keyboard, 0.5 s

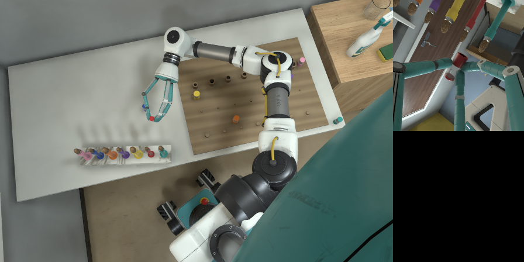R -152 994 310, -28 28 -92, 96 0 -30, 11, tips 0 -17 199, 5 7 198, -6 6 197. Base. Camera 1212, 0 97 26, 100 0 0

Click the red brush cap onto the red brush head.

> a16 f4 s42 k12 q4 j3 x11
